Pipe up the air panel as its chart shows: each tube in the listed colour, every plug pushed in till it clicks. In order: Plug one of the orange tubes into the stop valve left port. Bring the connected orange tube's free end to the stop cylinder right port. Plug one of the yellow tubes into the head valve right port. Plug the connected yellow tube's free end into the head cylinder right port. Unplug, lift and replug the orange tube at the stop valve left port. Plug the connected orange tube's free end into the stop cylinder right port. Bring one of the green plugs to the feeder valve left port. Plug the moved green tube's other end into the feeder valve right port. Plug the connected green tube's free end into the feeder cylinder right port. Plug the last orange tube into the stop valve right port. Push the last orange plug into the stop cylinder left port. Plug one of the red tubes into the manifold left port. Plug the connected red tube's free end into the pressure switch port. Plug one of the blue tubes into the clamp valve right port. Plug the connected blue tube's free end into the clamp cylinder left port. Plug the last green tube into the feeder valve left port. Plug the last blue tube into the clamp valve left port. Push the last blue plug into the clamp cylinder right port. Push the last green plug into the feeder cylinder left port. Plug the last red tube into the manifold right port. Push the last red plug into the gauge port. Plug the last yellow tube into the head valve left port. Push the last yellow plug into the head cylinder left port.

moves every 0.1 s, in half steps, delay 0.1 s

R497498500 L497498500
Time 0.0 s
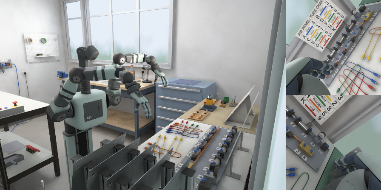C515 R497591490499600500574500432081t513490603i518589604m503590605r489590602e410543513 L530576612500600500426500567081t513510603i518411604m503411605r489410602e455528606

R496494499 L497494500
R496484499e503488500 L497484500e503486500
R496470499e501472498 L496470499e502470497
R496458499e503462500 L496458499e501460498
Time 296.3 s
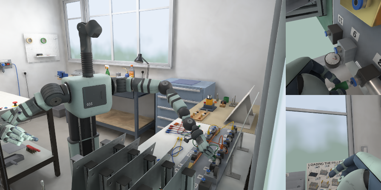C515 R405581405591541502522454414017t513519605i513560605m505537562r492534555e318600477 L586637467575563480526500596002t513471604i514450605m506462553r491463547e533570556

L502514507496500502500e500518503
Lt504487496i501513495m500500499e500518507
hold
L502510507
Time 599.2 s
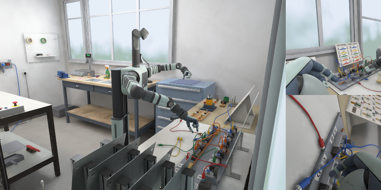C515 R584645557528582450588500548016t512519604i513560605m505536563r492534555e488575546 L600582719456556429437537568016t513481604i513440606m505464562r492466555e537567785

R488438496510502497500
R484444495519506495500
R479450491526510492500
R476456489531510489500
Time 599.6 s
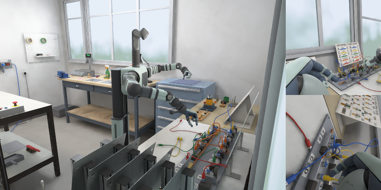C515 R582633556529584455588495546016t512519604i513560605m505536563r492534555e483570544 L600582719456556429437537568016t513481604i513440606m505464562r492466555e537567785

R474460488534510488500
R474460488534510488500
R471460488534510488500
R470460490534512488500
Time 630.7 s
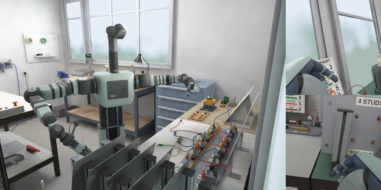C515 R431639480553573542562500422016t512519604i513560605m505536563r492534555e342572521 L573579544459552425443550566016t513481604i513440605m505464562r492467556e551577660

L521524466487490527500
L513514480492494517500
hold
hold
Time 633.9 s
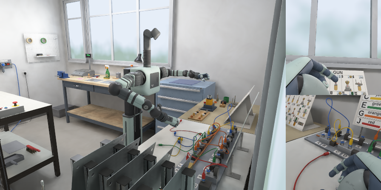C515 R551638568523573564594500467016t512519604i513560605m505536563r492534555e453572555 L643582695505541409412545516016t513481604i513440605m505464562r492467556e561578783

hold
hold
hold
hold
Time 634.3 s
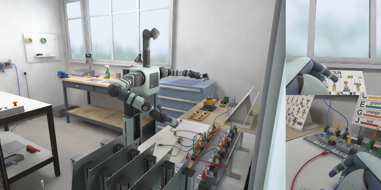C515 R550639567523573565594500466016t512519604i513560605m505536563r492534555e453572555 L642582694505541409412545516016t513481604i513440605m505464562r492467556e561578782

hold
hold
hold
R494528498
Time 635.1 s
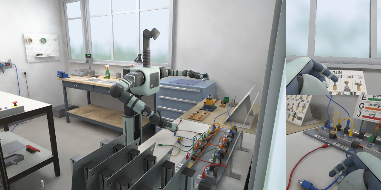C515 R550649567523573565594500467016t512519604i513560605m505536563r492534555e456575554 L642582694505541409412545516016t513481604i513440605m505464562r492467556e561578782

R496508502
hold
hold
R512504524t500501500
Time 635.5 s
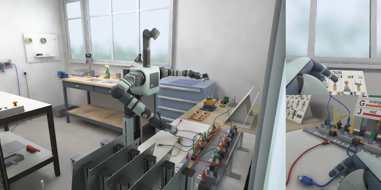C515 R549651567523573564594500466016t512519604i513560605m505536563r492534555e458576554 L642582694505541409412545516016t513481604i513440605m505464562r492467556e561578782

R523512545500502500500t500503500i500497500
R524522548t501504500i501496500m500500499
R518530539498502499500t500500501i500500501m500500499
R509530524t500501500i500499500m500501500
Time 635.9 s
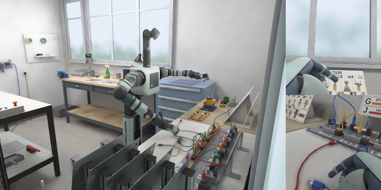C515 R554655575523573564594500466012t513522604i513557605m505536562r492534555e462577553 L642582694505541409412545516016t513481604i513440605m505464562r492467556e561578782

R503522510500502500500t500507498i500493498m500500499
R498510503t500501500i499498500m500500501
R497502500
Rt500496501i500503501m500500501
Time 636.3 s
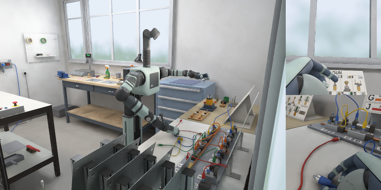C515 R555659577524573564593500465008t513525604i513555605m505536562r492534555e465580552 L642582694505541409412545516016t513481604i513440605m505464562r492467556e561578782

Rt499496501
hold
hold
Rt498497500
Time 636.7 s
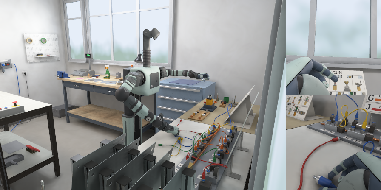C515 R555659577524573564593500464011t514523605i513557605m505537563r492534555e465580552 L642582694505541409412545516016t513481604i513440605m505464562r492467556e561578782

hold
hold
hold
Rt497498500
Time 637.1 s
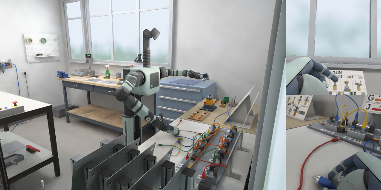C515 R555659577524573564593500464012t514522604i513557605m505537563r492534555e465580552 L642582694505541409412545516016t513481604i513440605m505464562r492467556e561578782

Rt498499500i500499500
R497504500t499504500i500496500
R497508500i500495500
R497510500i500495500
Rt498505500i500494500
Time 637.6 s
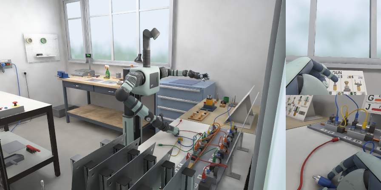C515 R555659577525573564593499464009t514524605i513554606m505537563r492534555e465580552 L642582694505541409412545516016t513481604i513440605m505464562r492467556e561578782

Ri500494500
Rt498505500i500493500
Rt498505500i500492499
Rt499504499
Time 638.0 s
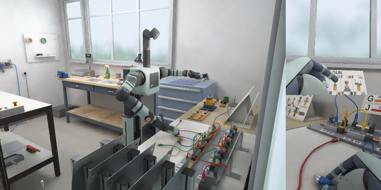C515 R555659577525573564593499464005t514526605i513551607m505537563r492534555e465580552 L642582694505541409412545516016t513481604i513440605m505464562r492467556e561578782

Rt499512496i502485495m500500498r500500499
Rt500518494i503479492m500500497r500500497
Rt501520493i504477491
Rm500500497
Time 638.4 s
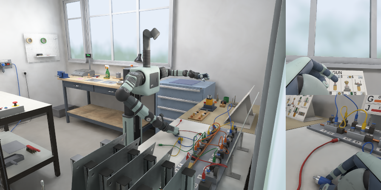C515 R555659577525573564593499464002t515528605i515549607m505537561r492534554e465580552 L642582694505541409412545516016t513481604i513440605m505464562r492467556e561578782

Rm500500497r500500498
Ri502477490r500500498
Rm500500497r500500498
hold
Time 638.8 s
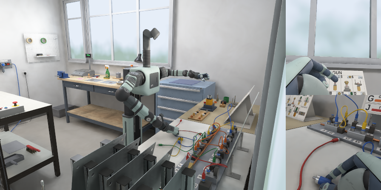C515 R555659577525573564593499464001t514529605i514549607m505537558r492534551e465580552 L642582694505541409412545516016t513481604i513440605m505464562r492467556e561578782

Rm500500497r500500498
hold
hold
Rm500501498r500501498
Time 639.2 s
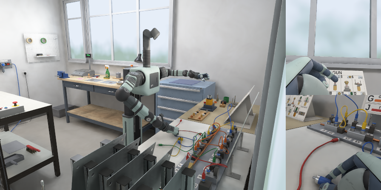C515 R555659577525573564593499464002t515529605i514549607m505537554r492534549e465580552 L642582694505541409412545516016t513481604i513440605m505464562r492467556e561578782

hold
hold
hold
Rr500501499
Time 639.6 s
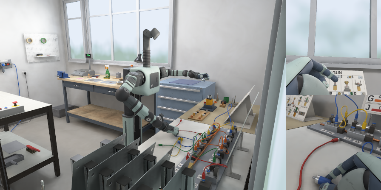C515 R555659577525573564593499464002t515529605i514549607m505538553r492535547e465580552 L642582694505541409412545516016t513481604i513440605m505464562r492467556e561578782

hold
hold
hold
hold
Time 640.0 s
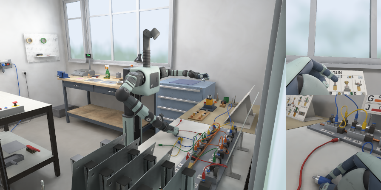C515 R555659577525573564593499464002t515529605i514549607m505538552r491536547e465580552 L642582694505541409412545516016t513481604i513440605m505464562r492467556e561578782

hold
hold
hold
hold
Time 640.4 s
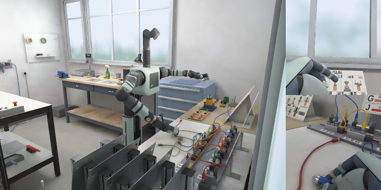C515 R555659577525573564593499464002t515529605i514549607m505538552r491536547e465580552 L642582694505541409412545516016t513481604i513440605m505464562r492467556e561578782

hold
hold
hold
hold
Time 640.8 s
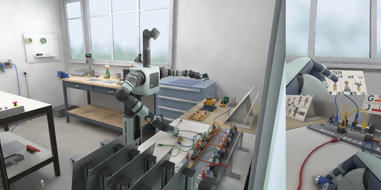C515 R555659577525573564593499464002t515529605i514549607m505538552r491536547e465580552 L642582694505541409412545516016t513481604i513440605m505464562r492467556e561578782

R491492498
R490472493
R494440485t500517494i502480492
R489420482498500499500t500512496i502485495r500501500
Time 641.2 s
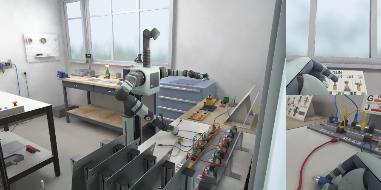C515 R555656576524573564593500464002t514528605i514549607m505538552r491536547e463579553 L642582694505541409412545516016t513481604i513440605m505464562r492467556e561578782

R485404476495500496500t500510497i500487496
R485396471492500491500r500500501
R484394468490498487500t502511497i500486495m500500501
R483394467488498486500t502511497i501487496
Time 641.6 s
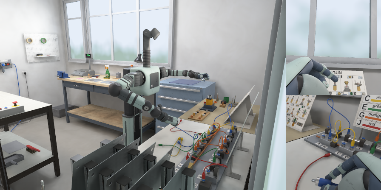C515 R552637570527575561593495464003t511528605i514549607m505538552r491536547e452572555 L642582694505541409412545516016t513481604i513440605m505464562r492467556e560578782

R482394464487498485500
R482396464487498485500i502488496
R483396467487498485500t501512497
R484394468487498485500
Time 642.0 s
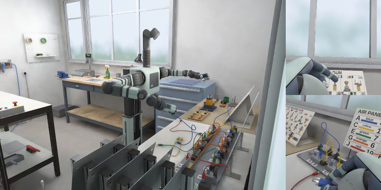C515 R549614562535577554592481467003t511527605i513548607m505538553r492536547e442570560 L642582694505541409412545516016t513481604i513440605m505464562r492467556e561578782

R485394471487498485500
R487392475487498485500
R487390480487500485500
R489390484487500485500
